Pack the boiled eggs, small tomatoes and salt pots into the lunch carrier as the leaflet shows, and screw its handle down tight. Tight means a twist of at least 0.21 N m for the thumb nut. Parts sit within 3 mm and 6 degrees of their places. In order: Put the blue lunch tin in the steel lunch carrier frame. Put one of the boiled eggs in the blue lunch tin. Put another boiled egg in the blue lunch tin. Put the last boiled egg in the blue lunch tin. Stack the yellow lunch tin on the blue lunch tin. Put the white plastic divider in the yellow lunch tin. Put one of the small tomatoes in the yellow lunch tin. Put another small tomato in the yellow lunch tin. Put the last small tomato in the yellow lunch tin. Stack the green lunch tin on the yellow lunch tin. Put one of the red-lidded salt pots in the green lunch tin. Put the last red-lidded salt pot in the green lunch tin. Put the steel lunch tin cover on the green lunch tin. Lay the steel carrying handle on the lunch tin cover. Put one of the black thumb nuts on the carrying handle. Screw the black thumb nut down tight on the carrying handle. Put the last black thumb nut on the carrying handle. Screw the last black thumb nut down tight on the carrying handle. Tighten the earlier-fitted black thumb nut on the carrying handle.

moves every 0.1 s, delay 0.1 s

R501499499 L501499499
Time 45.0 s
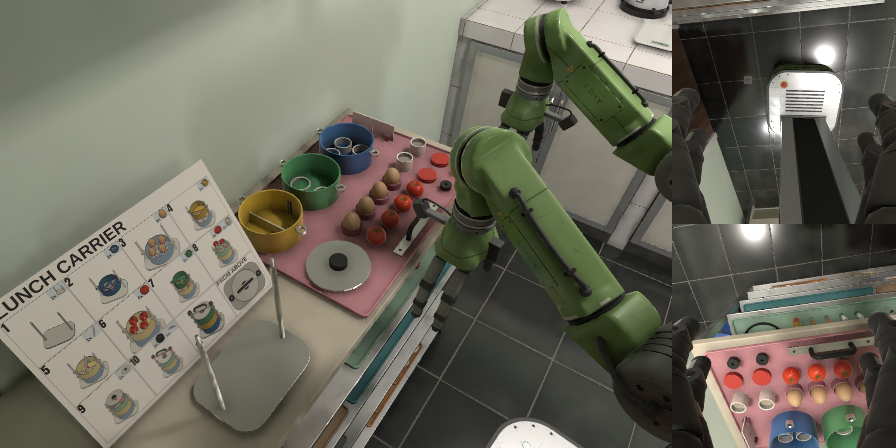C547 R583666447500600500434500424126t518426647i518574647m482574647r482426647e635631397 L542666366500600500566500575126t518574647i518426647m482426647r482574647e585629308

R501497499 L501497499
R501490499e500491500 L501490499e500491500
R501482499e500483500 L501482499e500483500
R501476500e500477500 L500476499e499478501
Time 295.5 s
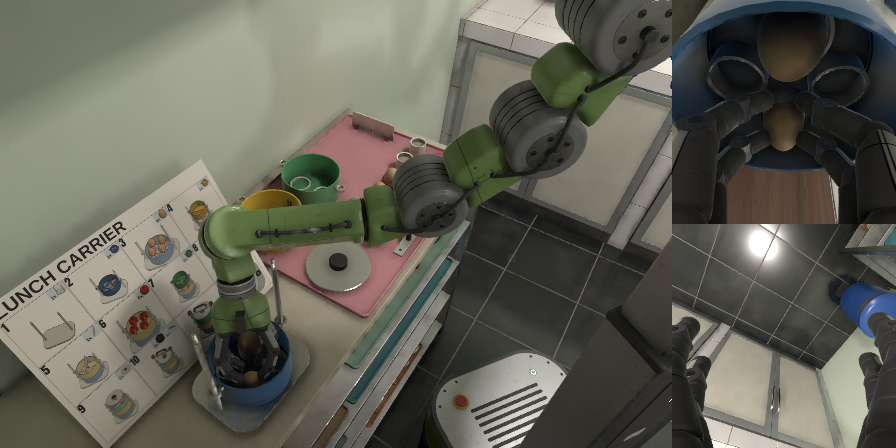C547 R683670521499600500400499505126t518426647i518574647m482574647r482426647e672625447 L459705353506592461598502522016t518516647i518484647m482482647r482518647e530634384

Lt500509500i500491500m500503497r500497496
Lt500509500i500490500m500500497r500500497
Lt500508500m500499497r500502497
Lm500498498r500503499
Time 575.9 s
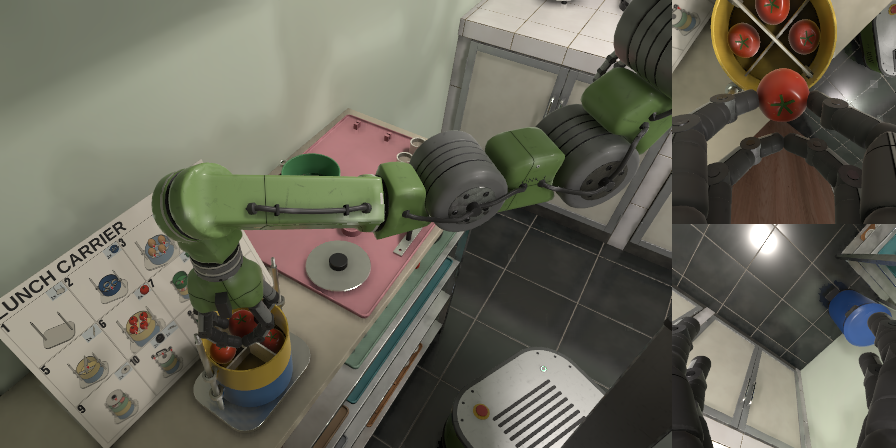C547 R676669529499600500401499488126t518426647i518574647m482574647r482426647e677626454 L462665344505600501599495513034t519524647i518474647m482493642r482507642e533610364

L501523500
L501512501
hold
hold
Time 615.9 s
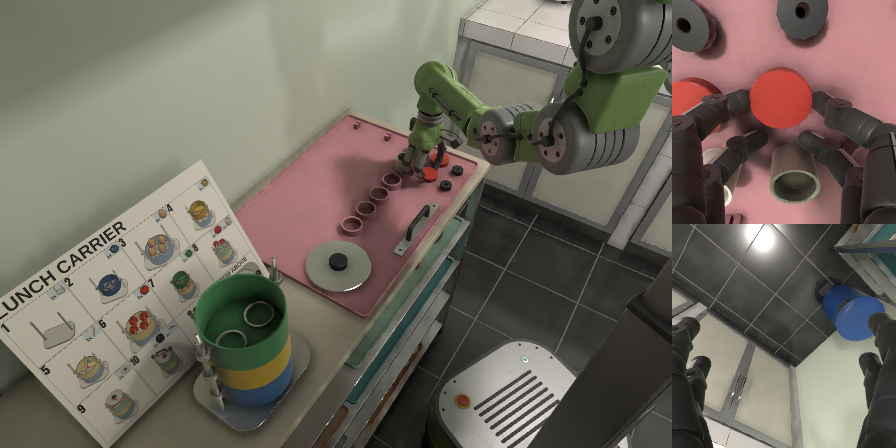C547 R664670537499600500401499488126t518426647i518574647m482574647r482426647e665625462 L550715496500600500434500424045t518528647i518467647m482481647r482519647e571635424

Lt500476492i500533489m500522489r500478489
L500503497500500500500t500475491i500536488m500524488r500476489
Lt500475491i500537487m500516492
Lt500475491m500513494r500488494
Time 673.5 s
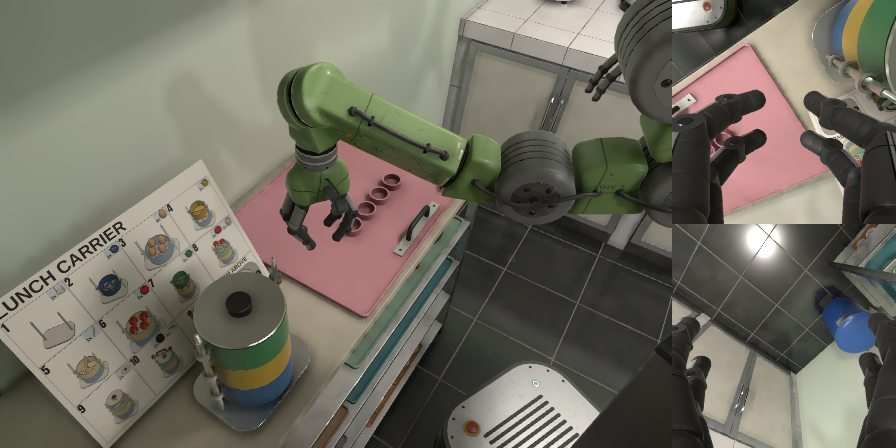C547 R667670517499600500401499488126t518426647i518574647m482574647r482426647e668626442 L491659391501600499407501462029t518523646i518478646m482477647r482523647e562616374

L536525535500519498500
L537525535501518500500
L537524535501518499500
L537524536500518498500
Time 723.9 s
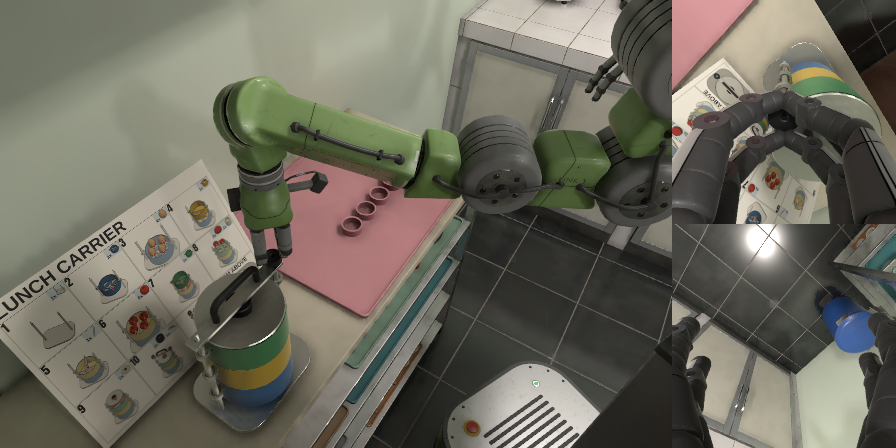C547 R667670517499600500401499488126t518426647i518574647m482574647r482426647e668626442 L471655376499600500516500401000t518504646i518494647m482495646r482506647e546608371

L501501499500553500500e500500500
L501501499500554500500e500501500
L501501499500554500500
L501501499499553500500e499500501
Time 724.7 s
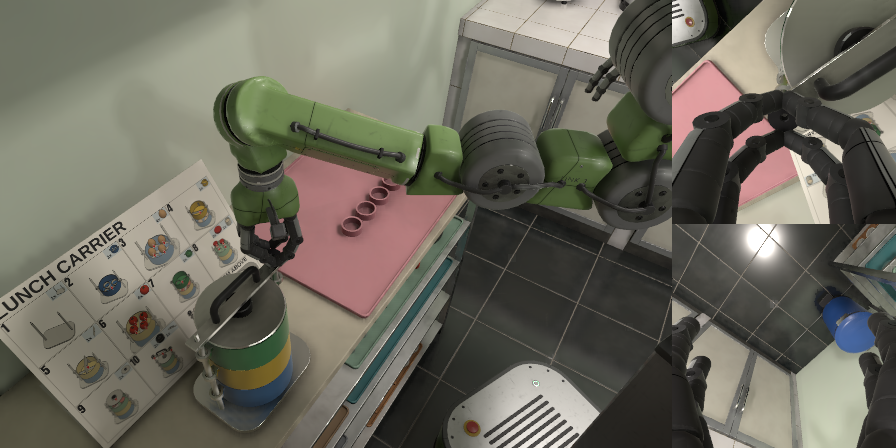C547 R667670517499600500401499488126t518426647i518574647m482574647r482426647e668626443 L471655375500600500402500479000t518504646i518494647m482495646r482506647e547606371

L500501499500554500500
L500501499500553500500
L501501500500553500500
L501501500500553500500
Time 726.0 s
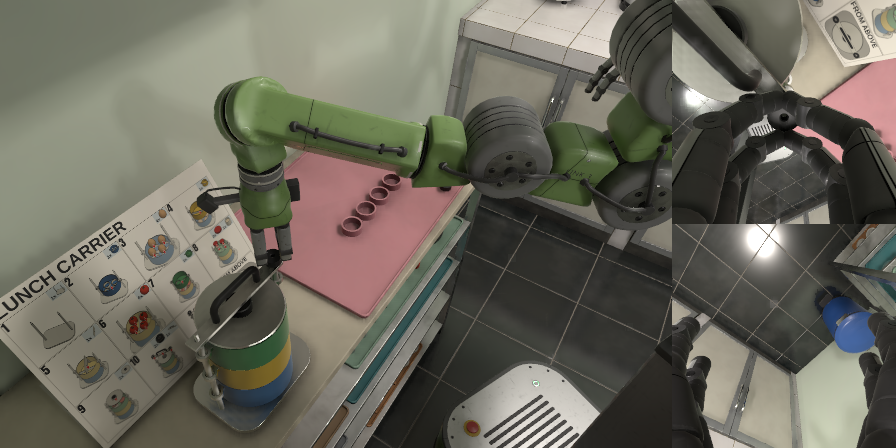C547 R667670517499600500401499488126t518426647i518574647m482574647r482426647e668626443 L471655375500600500476500597000t518504646i518494647m482495646r482506647e547601371

L501496499500459500500t500489495i500518491m500516492r500484492
L502498499500448500500r500483491
L502499499500447500500t500488494
L502499499500447500500
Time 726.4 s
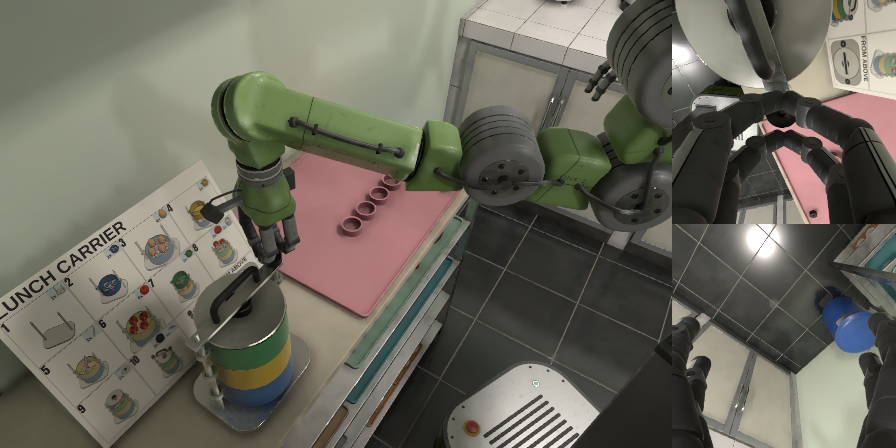C547 R667670517499600500401499488126t518426647i518574647m482574647r482426647e668626443 L471654375500600500433500575000t518504647i518494647m482495646r482506647e546605371

L501499499500447500500
L501500500500447500500
L501500500500447500500
L501500499500446500500
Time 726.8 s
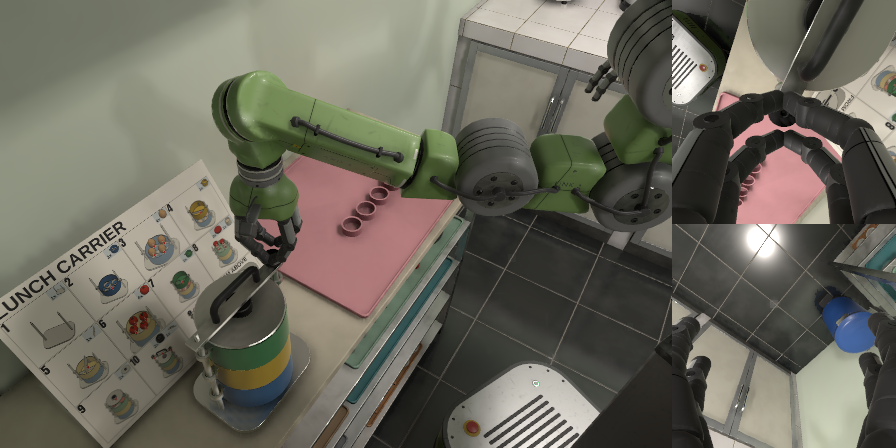C547 R667670517499600500401499488126t518426647i518574647m482574647r482426647e669626443 L471653375500600500400500508000t518504647i518494647m482495646r482506646e545609371

L501499499500446500500
L501499499500447500500e499502500
L501499500500447500500
L501499500500447500500e499501500
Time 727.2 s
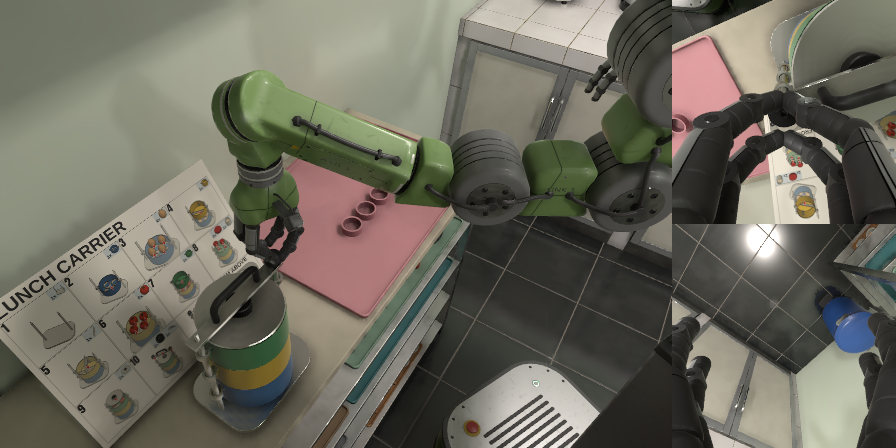C547 R667670517499600500401499488126t518426647i518574647m482574647r482426647e668626443 L471653376500600500423500437000t518504647i518494647m482495646r482506646e544613371

L501500500500447500500e499501500
L501499499501447500500e500499500
L501499499501447500500e499500500
L501499499500446500500e499500500
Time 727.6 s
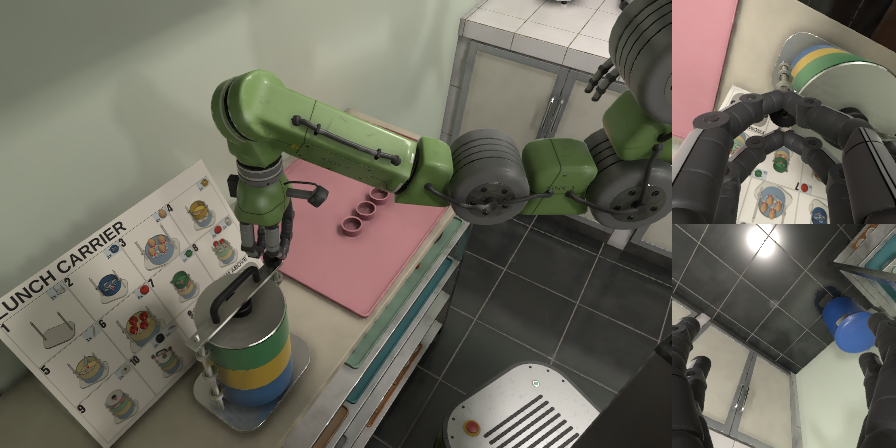C547 R667670517499600500401499488126t518426647i518574647m482574647r482426647e668626442 L471654376500600500488500401000t518504647i518494647m482495646r482506646e544613371

L501499499500447500500e500499501
L501500500500447500500e500499500
L501500499500447500500e500500500
L501500499500447500500e499501500
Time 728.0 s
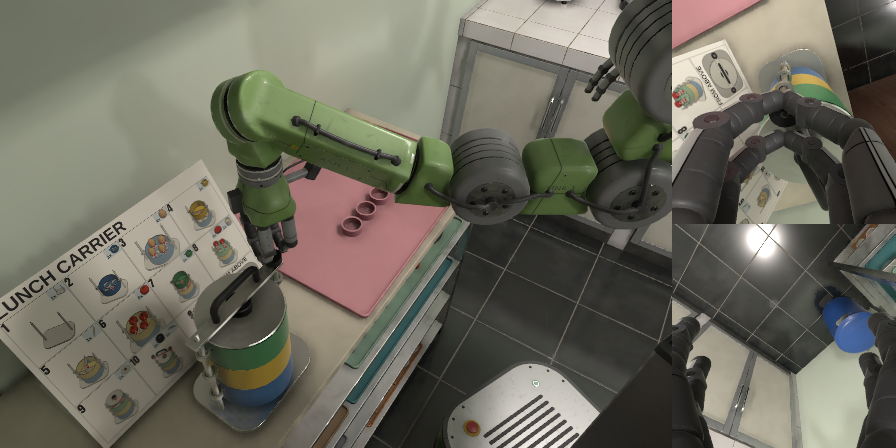C547 R667670517499600500401499488126t518426647i518574647m482574647r482426647e668626442 L470653376500600500560500420000t518504647i518494647m482495646r482506646e544613371

L501499499500447500500e500501500
L502499499500446500500e500501500
L502498499500450501500e501500500
L502499499500468501500
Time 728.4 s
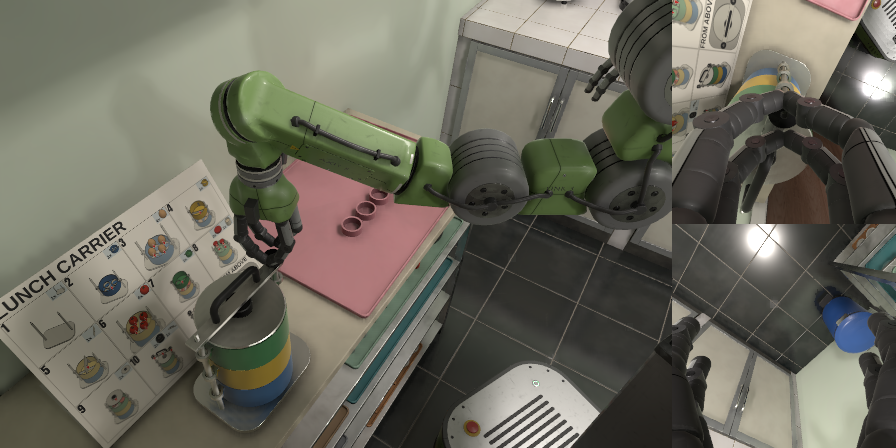C547 R667670517499600500401499488126t518426647i518574647m482574647r482426647e668626442 L470654375500600500599500484000t518504647i518494647m482495646r482506646e544613371

L501499500500487500500
hold
hold
L501504499
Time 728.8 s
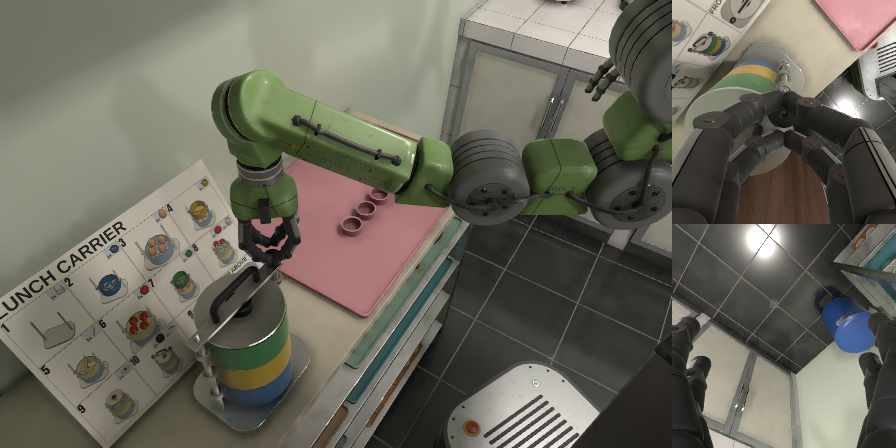C547 R667670517499600500401499488126t518426647i518574647m482574647r482426647e668626442 L470653375500600499599500513000t518504647i518494647m482495646r482506646e544613371

L501508499500504500500
L501506499500522500500
L501502499500541500500t500490495i500516492m500514493r500486493
L501502500500552500500t500489494i500518491m500516492r500484492
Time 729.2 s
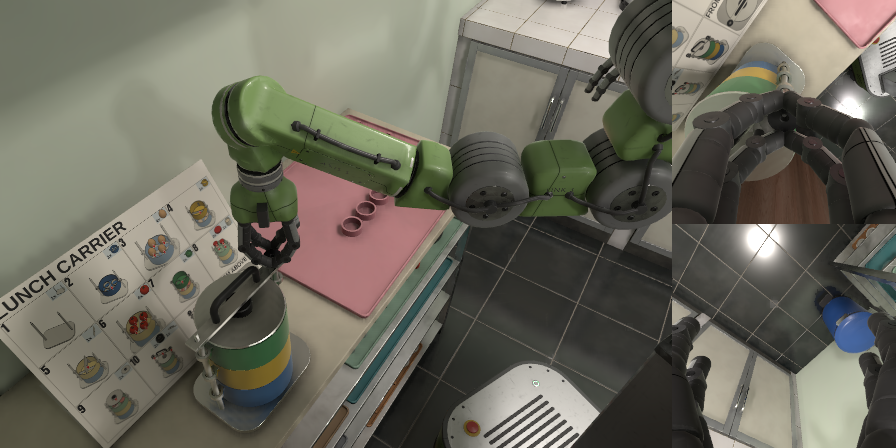C547 R667670517499600500401499488126t518426647i518574647m482574647r482426647e668626442 L470655375500600499600500501000t518504646i518494647m482495646r482506646e544614371

L501502500500554500500r500483491
L501501500500554500500
L501501500500554500500
L501501500500554500500
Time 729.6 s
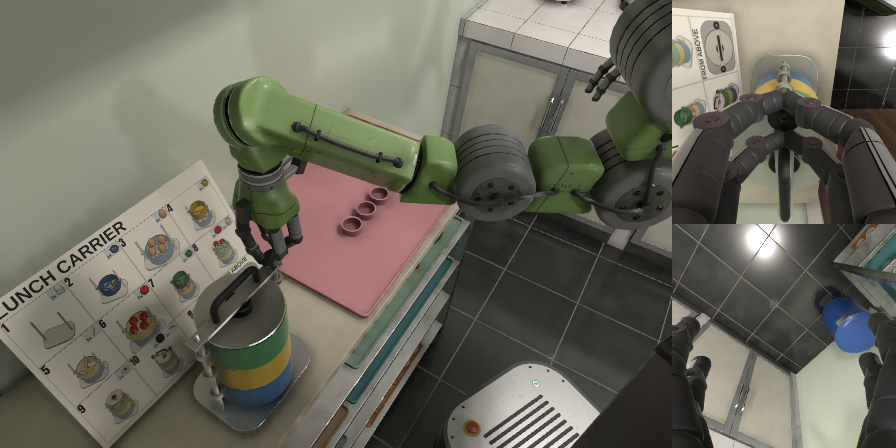C547 R667670517499600500401499488126t518426647i518574647m482574647r482426647e668626443 L470655375499600500575500433000t518504646i518494647m482495646r482506646e546611371

L501501500500554499500
L501501500500554499500e500496500
L501501499500554500500
L501501499500554500500e500501500
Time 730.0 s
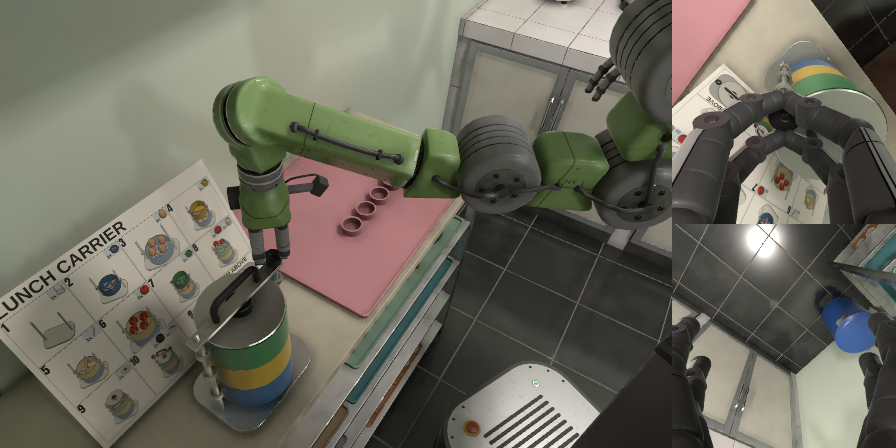C547 R667670517499600500401499488126t518426647i518574647m482574647r482426647e668626443 L471655376500600500508500400000t518504646i518494647m482495646r482506646e546608371

L501501499500554500500e499503500
Re500500501 L501502499500554500500e499504500
L501502499500554500500
L500502499500554500500
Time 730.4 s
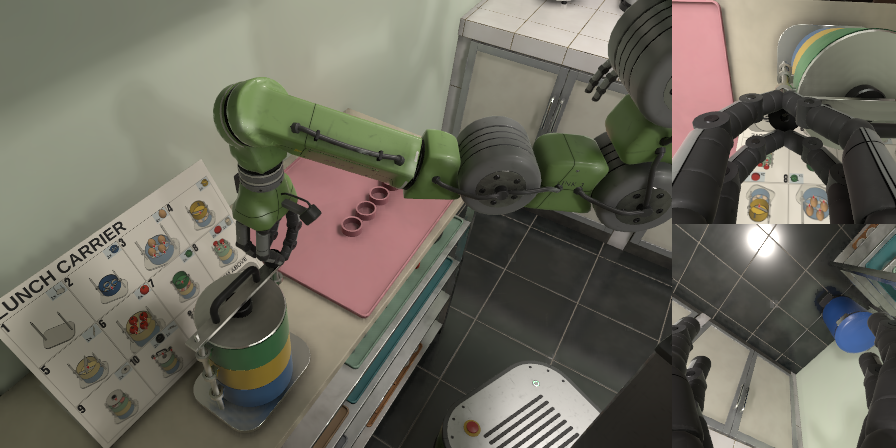C547 R667670517499600500401499488126t518426647i518574647m482574647r482426647e668626443 L471655376500600501437500423000t519504646i518494647m482495646r482506646e546608371

L500502499500554500500
L500501499500554500500r500483492
L500501499500554500500
L500501500500554500500
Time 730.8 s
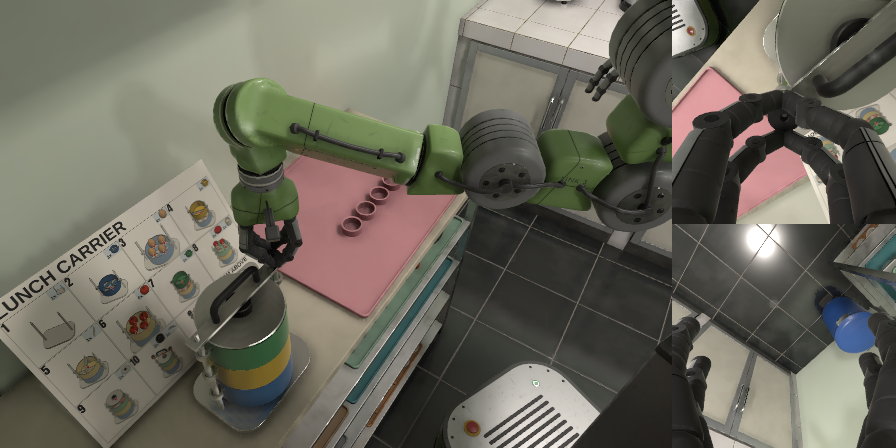C547 R667670517499600500401499488126t518426647i518574647m482574647r482426647e668626443 L471655375500600500401500489000t519504646i518494647m482495646r482506646e546605371

L501501500500554501500
L501501500500553501500
L501501500500553500500
L500501500500554500500
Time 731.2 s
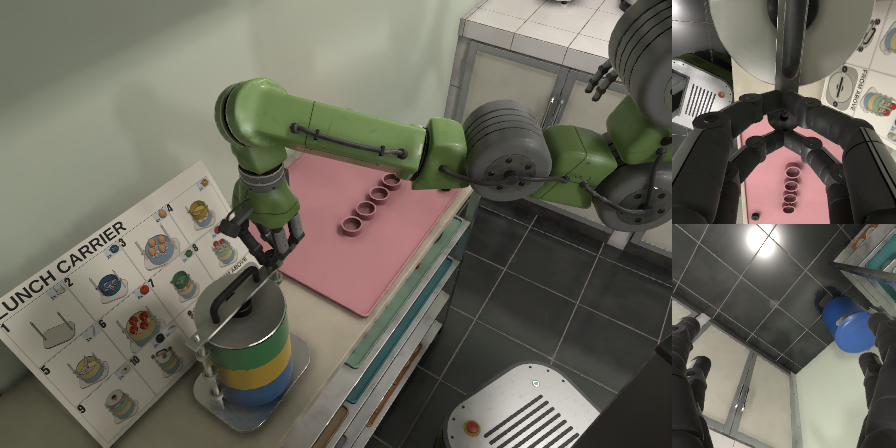C547 R667670517499600500401499488126t518426647i518574647m482574647r482426647e668626443 L471655375500600500420500560000t519504646i518493647m482495646r482506646e547602371

L500501500500551500500
L501501500500533500500
L501501500500513500500
hold
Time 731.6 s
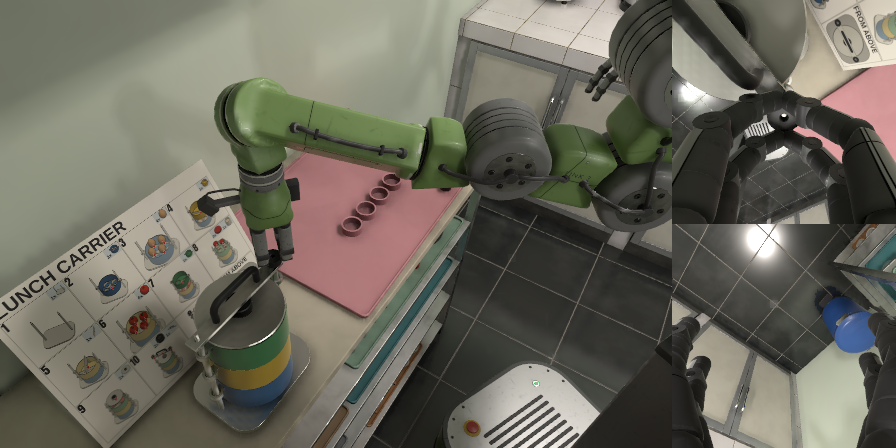C547 R667670517499600500401499488126t518426647i518574647m482574647r482426647e668626443 L471655375500600500473500596000t519504646i518493647m482495646r482506646e547602371

hold
L501497500
Re500499500 L501494500500497500500e498506500
L501494500500479500500
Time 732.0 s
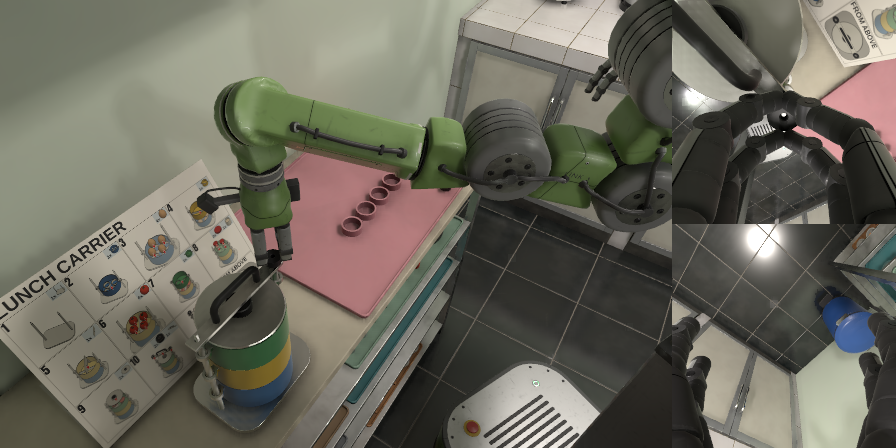C547 R667670517499600500401499488126t518426647i518574647m482574647r482426647e668626443 L471655375500600500475500597000t518504646i518494647m482495646r482506646e547602371

L501496499500459500500t500490496i500517492m500515493r500485493
L501498498501449500500t500489495i500518491m500516492r500483492
L502499498501447500500
L502500499500447500500t500488494r500483491
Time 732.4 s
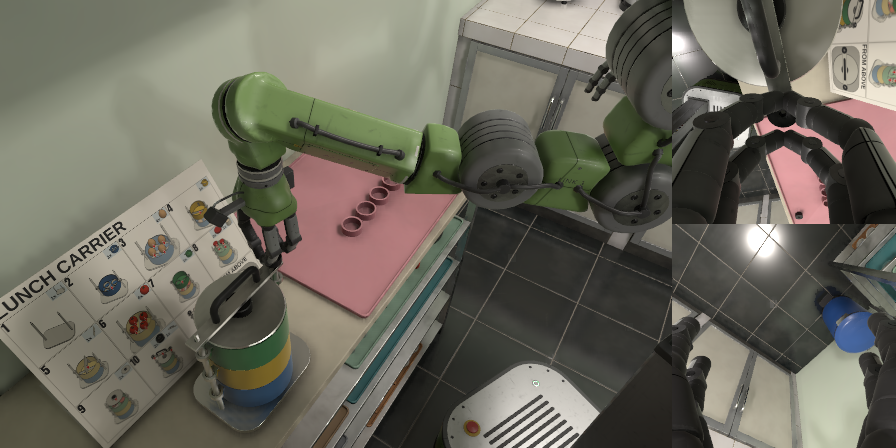C547 R667670517499600500401499488126t518426647i518574647m482574647r482426647e668626442 L471654375500600500427500568000t518504647i518494647m482495646r482506647e546606371

L501500500500446500500
L500500500500447500500m500517491
L500499499500447500500
L501499499500447500500
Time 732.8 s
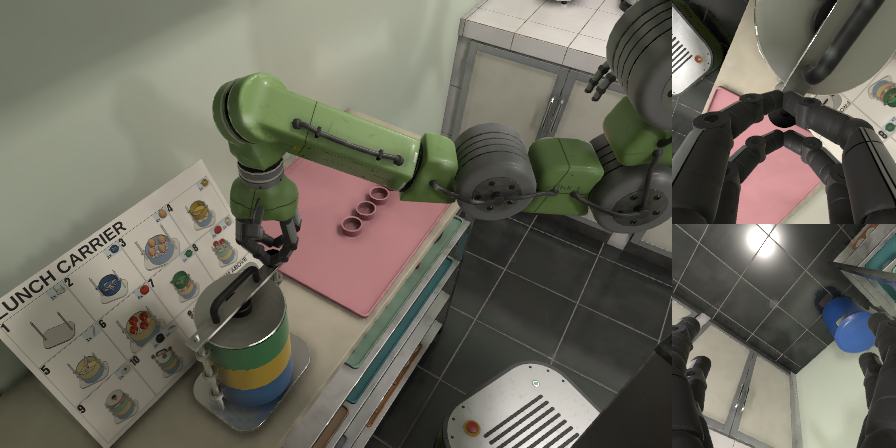C547 R667670517499600500401499488126t518426647i518574647m482574647r482426647e669626442 L471654375500600500400500499000t518504647i518494647m482495646r482505646e545611371

L501499499500447500500e499503500
L501499500500446500500
L501499500500447500500e497501501
L501499500500447500500e498501500
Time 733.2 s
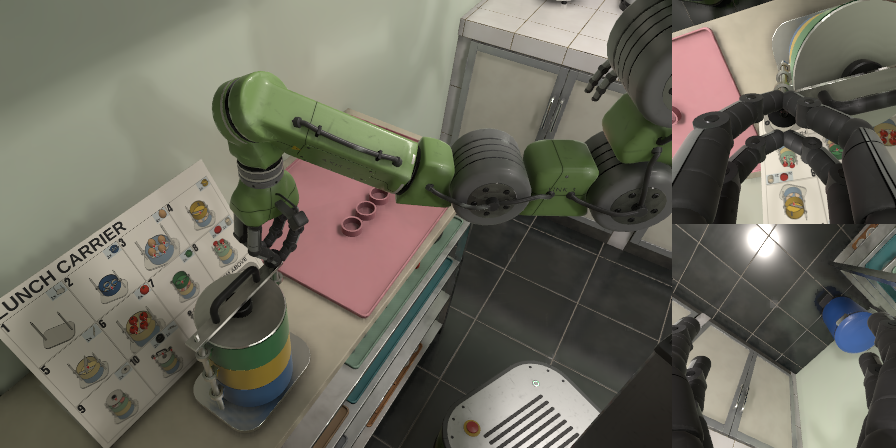C547 R667670517499600500401499488126t518426647i518574647m482574647r482426647e668625442 L471654376499600500429500429000t518504647i518494647m482495646r482505646e545613371

L501499499500447500500e498499500
L501500499501446500500e499500500
L501500499501446500500e499500500
L501499499500447500500e499499500
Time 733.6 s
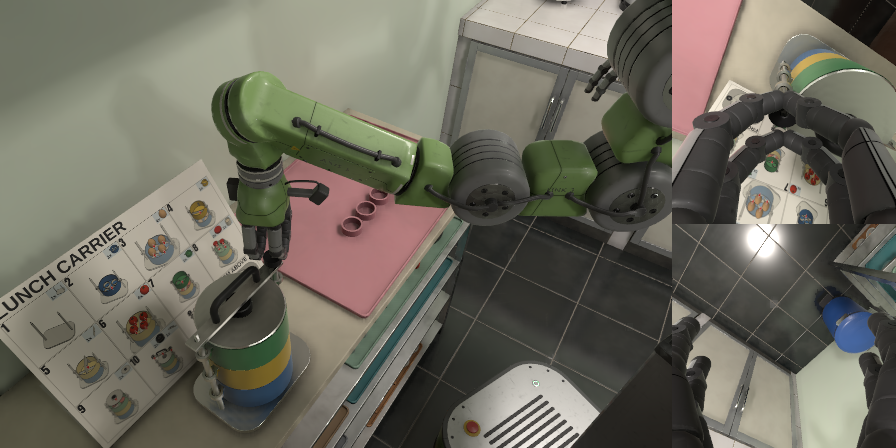C547 R667670517499600500401499488126t518426647i518574647m482574647r482426647e668626442 L471654376500600500498500400000t518504647i518494647m482495646r482505646e544613371

L501499499500447500500e499499500
L501499499500446500500e499500500
L501499499500447500500e500500500
L501499499500447500500e500500500
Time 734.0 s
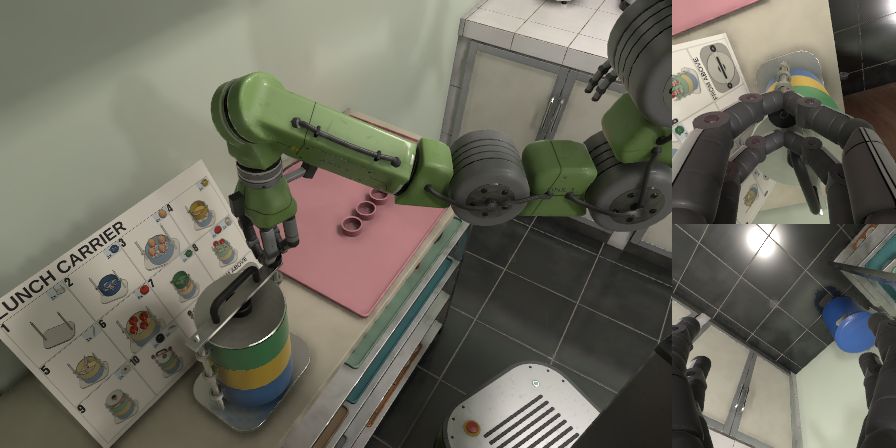C547 R667670517499600500401499488126t518426647i518574647m482574647r482426647e668626442 L470654375500600500568500426000t518504647i518494647m482495646r482505646e544613371

L501499500500447500500e500500500
L501499499500446500500e500501500
L501499500500450501500e500500500
L502499500500468501500
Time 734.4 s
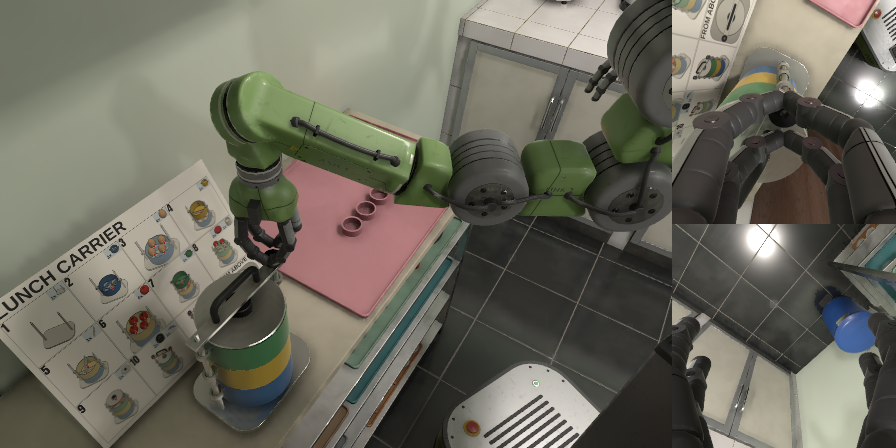C547 R667670517499600500401499488126t518426647i518574647m482574647r482426647e668626442 L470654375500600499600500493000t518504647i518494647m482495646r482505646e544613371

L502499500500487500500
hold
hold
L501504499
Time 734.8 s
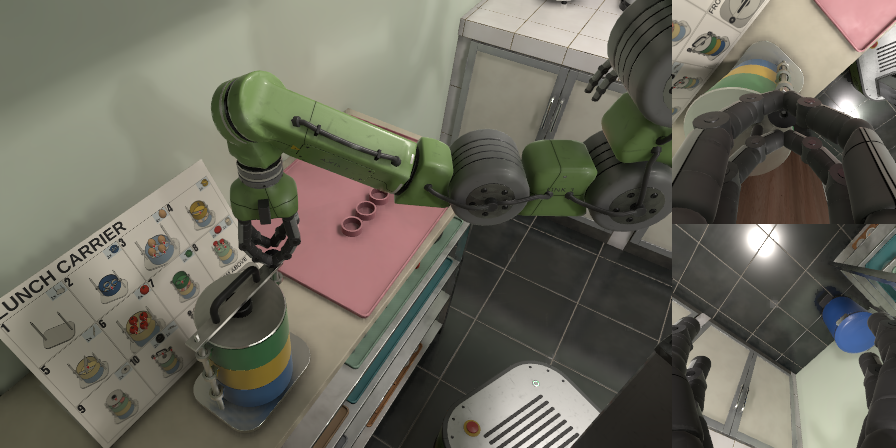C547 R667670517499600500401499488126t518426647i518574647m482574647r482426647e668625442 L470654375500600499599500513000t518504647i518494647m482495646r482505646e544613371

L501507500501504501500
L501506500500522500500
L501502499500541500500
L501501499500551500500
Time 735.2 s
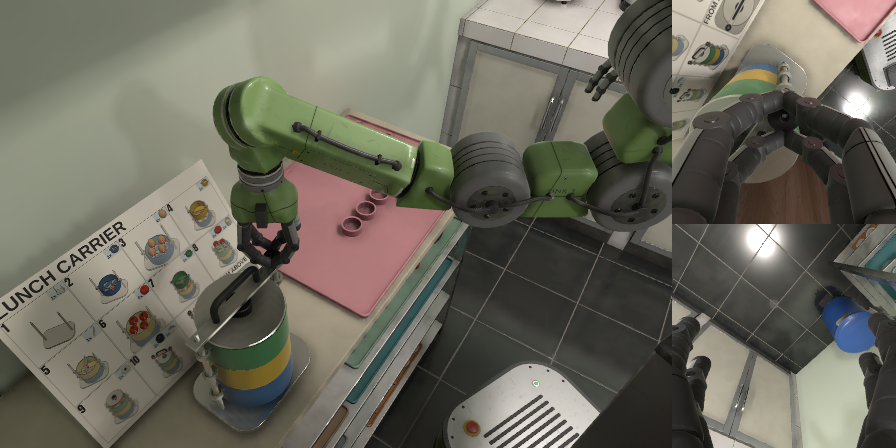C547 R667670517499600500401499488126t518426647i518574647m482574647r482426647e668625442 L470655375500600499600500493000t518504646i518494647m482495646r482506646e545614371

L501501500500553500500
L501501500500554500500
L501501499500554500500
L501501499500554500500
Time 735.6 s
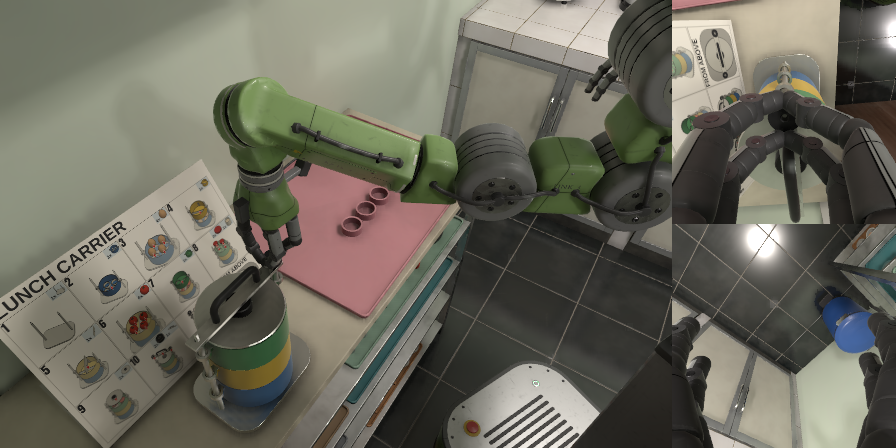C547 R667670517499600500401499488126t518426647i518574647m482574647r482426647e668626442 L470655376499600500568501427000t518504646i518494647m482495646r482506646e546611371

L501501499500554500500e500496500
L501501499500554500500
L501501499499554500500e500499500
L501501499499554500500e499501501
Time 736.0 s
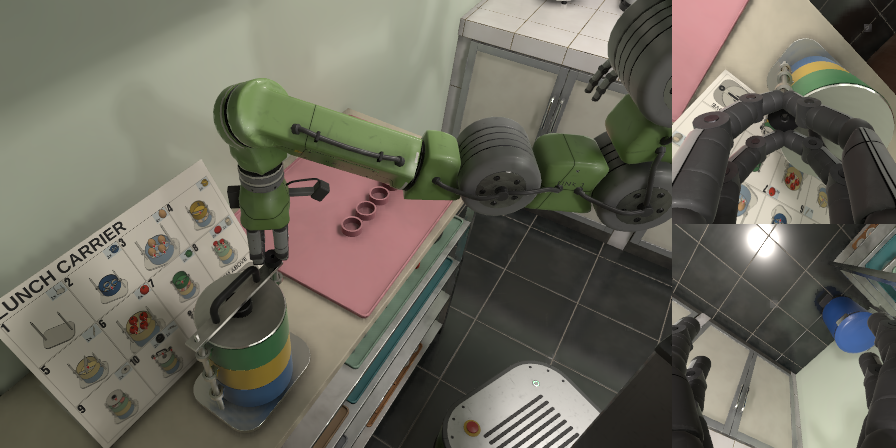C547 R667670517499600500401499488126t518426647i518574647m482574647r482426647e668626442 L471655376499600501498501400000t518504646i518494647m482495646r482506646e546609371

L501501499500553500500e499503500
L501501499500553500500
L501501499500553500500
L501501499499554500500
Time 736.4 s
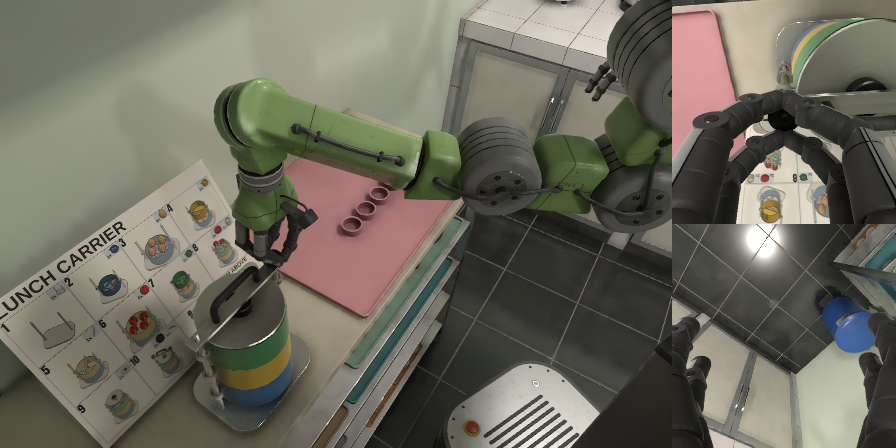C547 R667670517499600500401499488126t518426647i518574647m482574647r482426647e669626442 L471656376499600501429500429000t518504646i518494647m482495646r482506646e546609371

L500501499500554500500
L500501499500554500500
L500501499500553500500
L500501499500553500500
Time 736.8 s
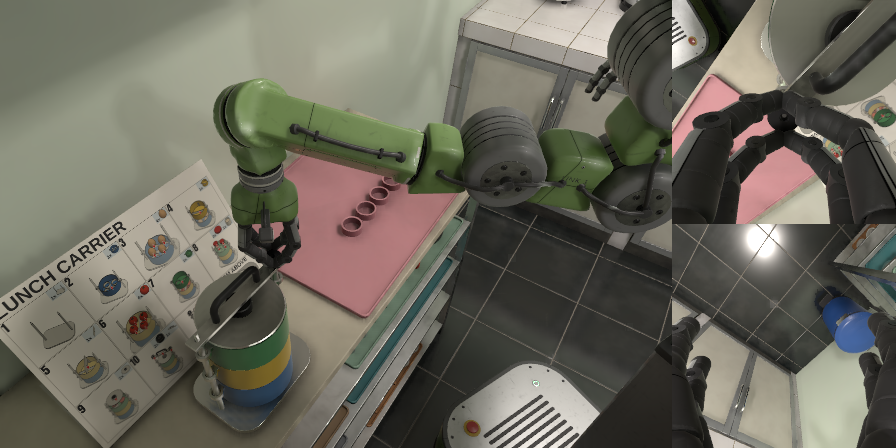C547 R667670517499600500401499488126t518426647i518574647m482574647r482426647e668626443 L471656375500600501400500498000t518504646i518494647m482495646r482506646e547605371

L500501499500554500500
L501501499500554500500
L501501500500554501500
L501501500500553501500
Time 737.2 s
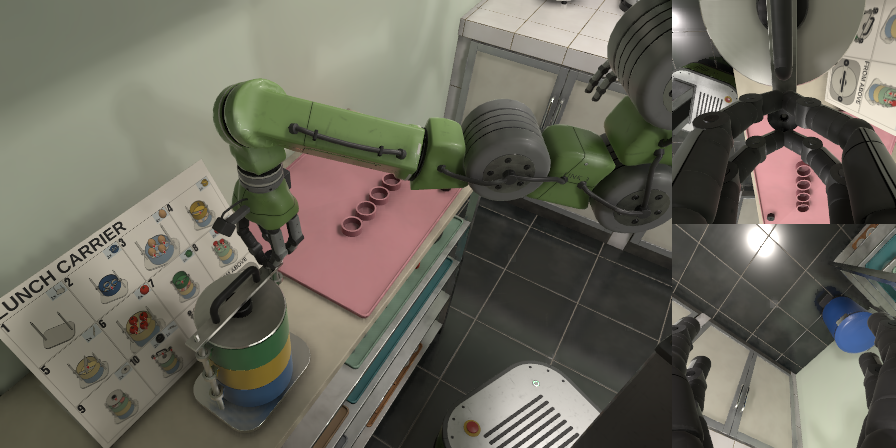C547 R667670517499600500401499488126t518426647i518574647m482574647r482426647e668626443 L471656375500600500427500568000t518504646i518494647m482495646r482506646e547602371

L501501500500550500500
L501501500500533500500
hold
L501501499500502500500
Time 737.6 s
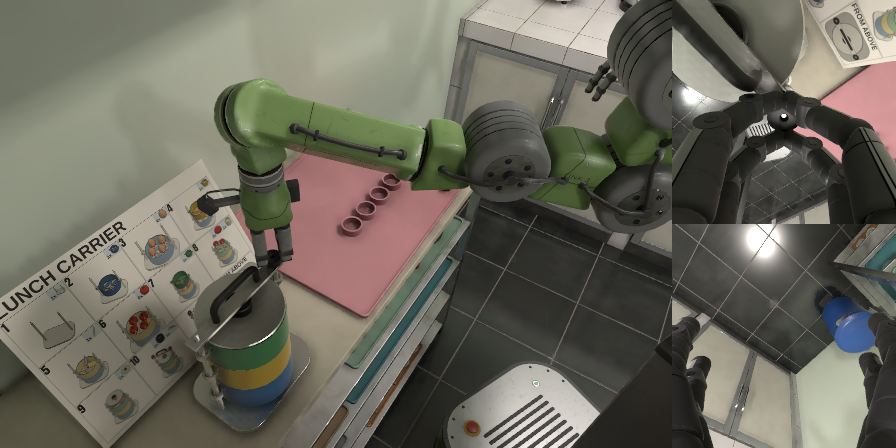C547 R667670517499600500401499488126t518426647i518574647m482574647r482426647e668626443 L471656375500600500475500597000t518504646i518493647m482495646r482506646e547602371

hold
hold
L501497500
Re500499500 L501493500500496500500e498505500
L501493499500478500500t500490495i500516492m500514493r500486493
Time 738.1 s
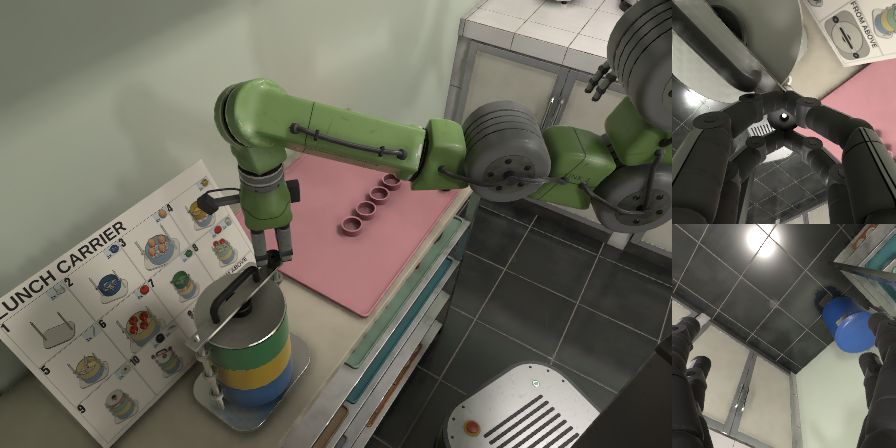C547 R667670517499600500401499488126t518426647i518574647m482574647r482426647e668626443 L471655375500600500476500597000t518504646i518494647m482495646r482506646e547603371

L501497499500459500500t500491496i500514493m500512494r500487494
L501499499500449500500t500490495i500516492m500514493r500486493
L502500499500447500500t500489495i500518491m500516492r500484492
L501499499500447500500t500488494r500483491
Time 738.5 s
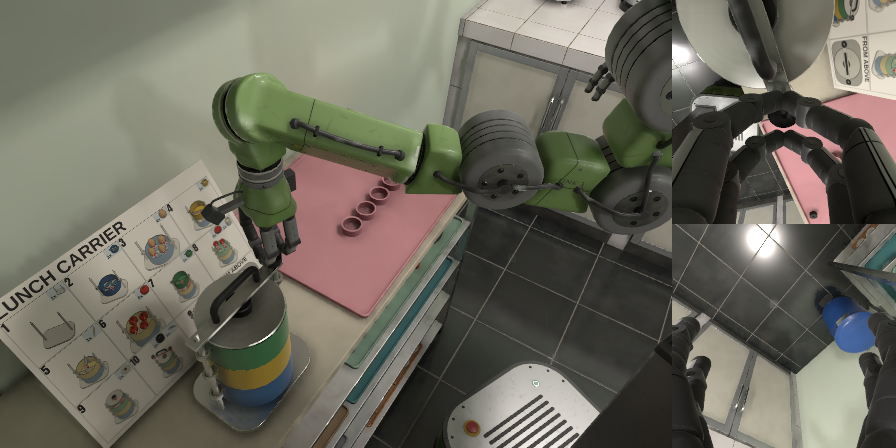C547 R667670517499600500401499488126t518426647i518574647m482574647r482426647e668626442 L471654375500600500434500575000t518504647i518494647m482495646r482506646e546606371

L501499500500447500500
L501499500500447500500
L501499500500446500500r500483492
L501499499500447500500
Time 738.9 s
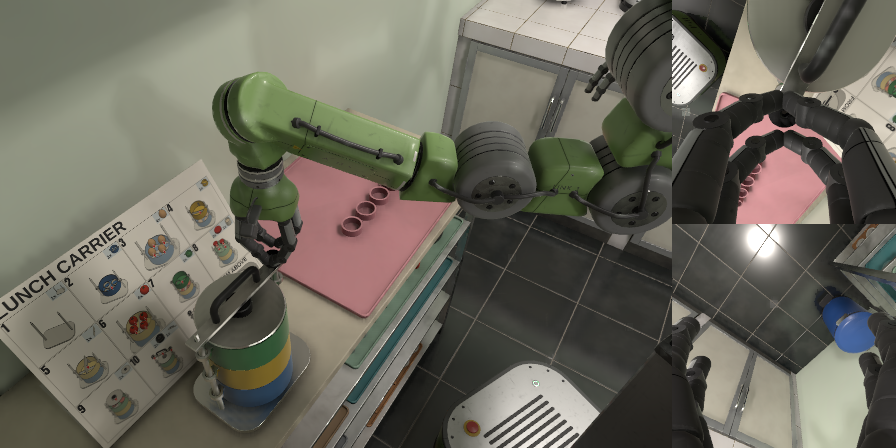C547 R667670517499600500401499488126t518426647i518574647m482574647r482426647e668626442 L471654375500600500400500508000t518504646i518494647m482495646r482506646e545611371

L501499499500447500500e499504500
L501500499500447500500e500500500
L501500499500447500500e500498500
L501500499500447500500
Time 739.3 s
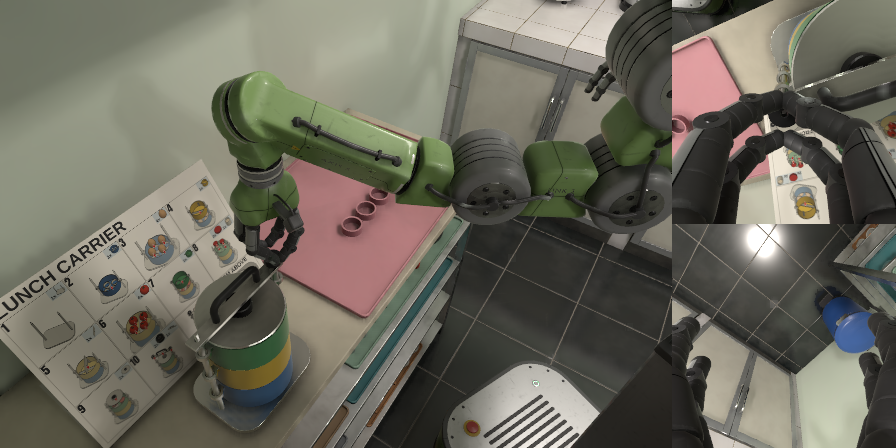C547 R667670517499600500401499488126t518426647i518574647m482574647r482426647e668625442 L471654375500600500423500437000t518504646i518494647m482495646r482506646e545613371

L501499500500446500500e499502500
L501499500500447500500e499499500
L501499500501447500500e500498500
L501499500501447501500e500500500
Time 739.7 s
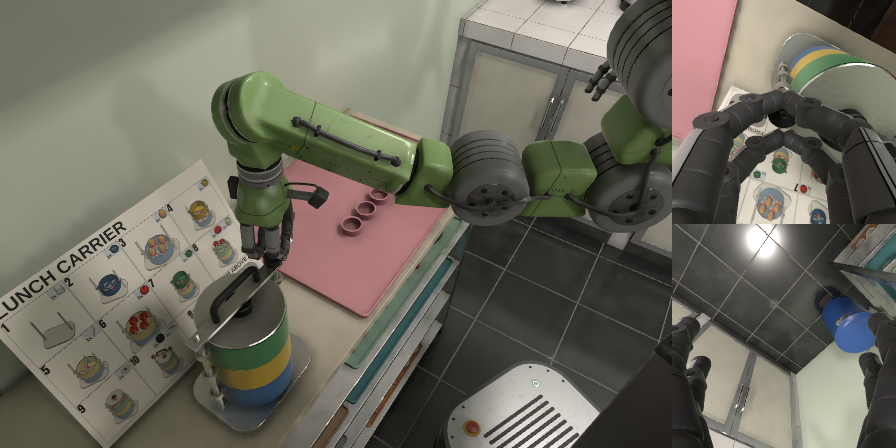C547 R667670517499600500401499488126t518426647i518574647m482574647r482426647e668625442 L471654376500600500488500401000t518504646i518494647m482495646r482506646e544613371

L501499499500446500500e500501500
L501499499500446500500e499501500
L501499499500447500500e499501500
L501499500500447500500e499501500
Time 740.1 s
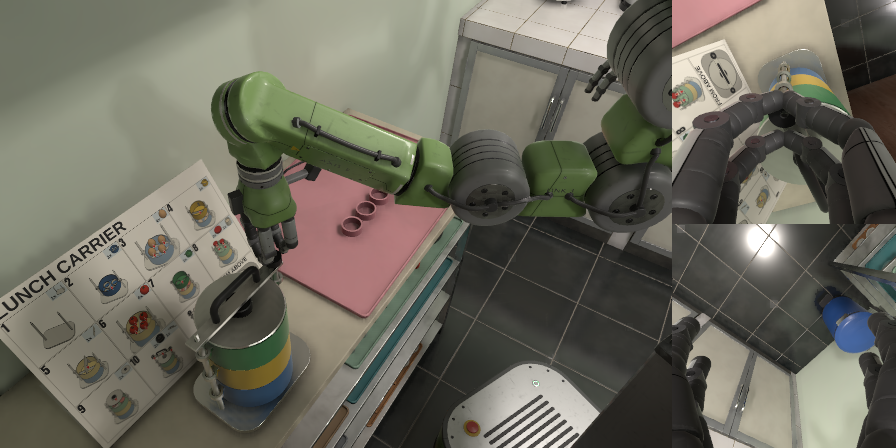C547 R667670517499600500401499488126t518426647i518574647m482574647r482426647e668625442 L470654376500600500560500420000t518504646i518494647m482495646r482506646e544614371

L501499500500447500500e499500500
L501500499500447500500e500499500
L501499499500450500500e500500500
L501499499500468500500
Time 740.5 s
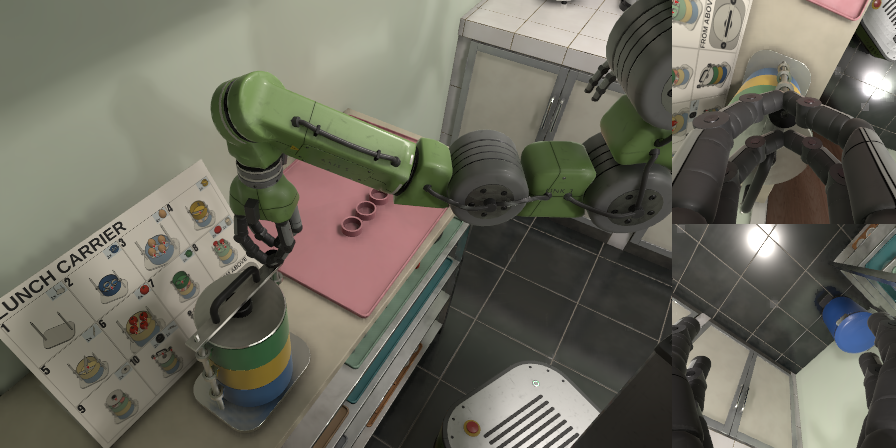C547 R667670517499600500401499488126t518426647i518574647m482574647r482426647e668625442 L470654375500600500599500484000t518504646i518494647m482495646r482506646e544613371

L501499499500487501500
hold
hold
L501504500
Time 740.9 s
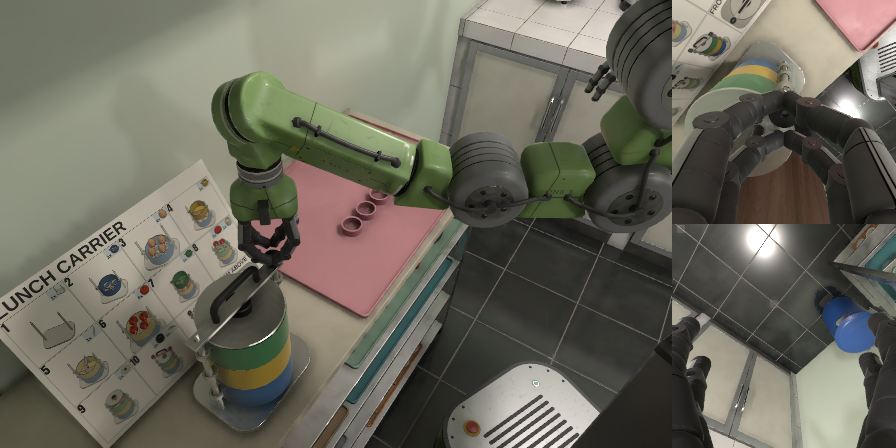C547 R667670517499600500401499488126t518426647i518574647m482574647r482426647e668625442 L470654375500600500599500513000t518504646i518494647m482495646r482506646e544614371

L501508500500504500500
L501506500500521500500
L501502499500541500500
L501502499500551500500
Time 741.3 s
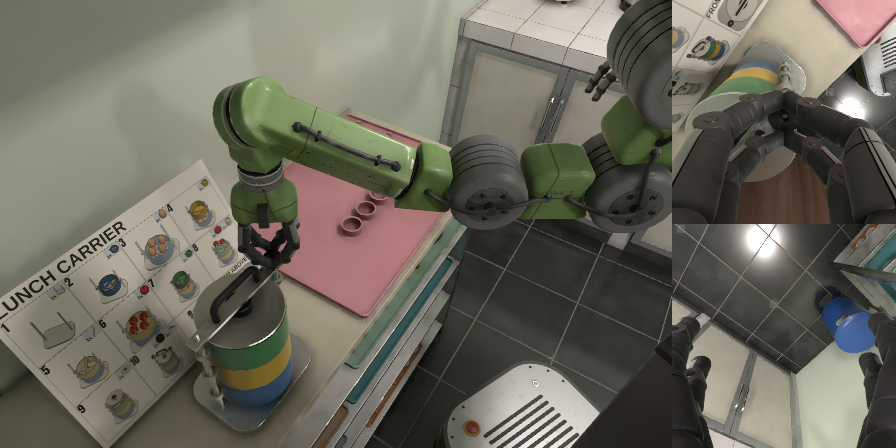C547 R667670517499600500401499488126t518426647i518574647m482574647r482426647e668625442 L470656375499600499600501501000t518504646i518494647m482495646r482506646e544615371

L501502500500554499500
L501502500500555499500
L501502500500554500500
L501502500500554500500
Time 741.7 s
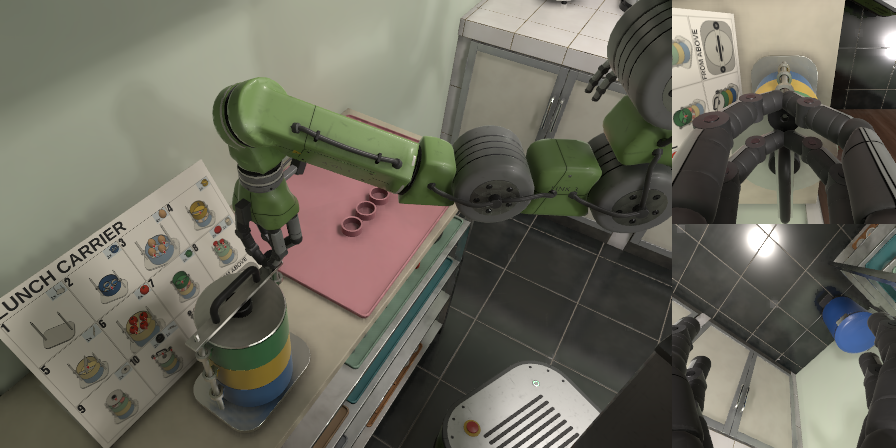C547 R667670517499600500401499488126t518426647i518574647m482574647r482426647e668625442 L470656376500600500575500433000t518504646i518494647m482495646r482506646e545612371

L501501500500554500500
L501501499500554500500e500496500
L501501499500554500500e499501500
L501501499500555500500e498503500
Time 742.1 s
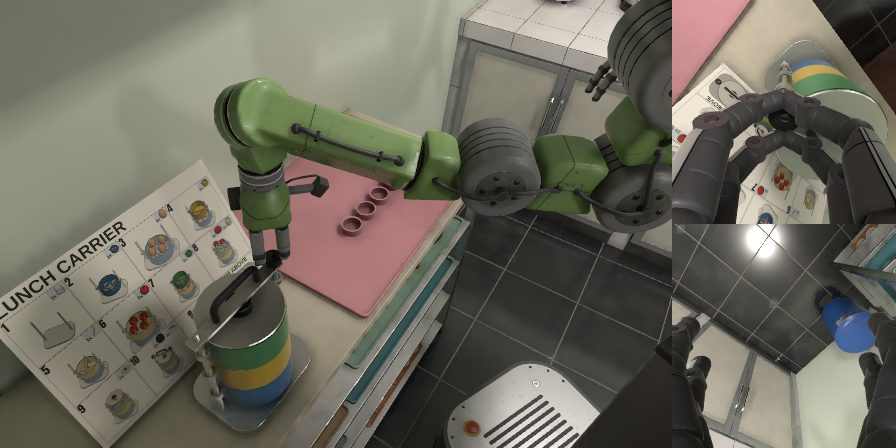C547 R667670517499600500401499488126t518426647i518574647m482574647r482426647e668625442 L471656376499600500508500400000t519504646i518493647m482495646r482506647e546609371

L500501499500555500500t500490495
Re500499500 L500501499500554500500e499501500
L500501499500554500500i500518491e499501500
L501501499499555500500e500500500
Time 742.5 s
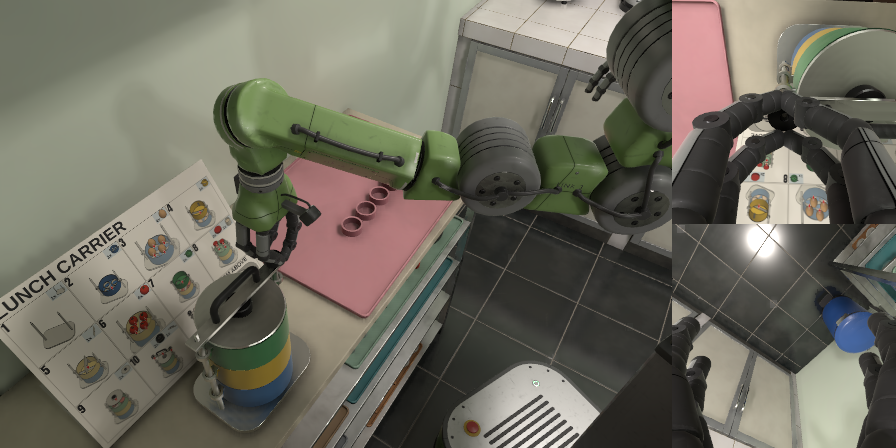C547 R667670517499600500401499488126t518426647i518574647m482574647r482426647e668625442 L471656376500600501437500422000t519503646i518493647m482495646r482506647e546609371

L501501500500555500500e501500500
Re500499500 L501502500500554500500e500504500
Re500502500 L501502500500554500500
Re500501501 L501502499500554500500e500502500
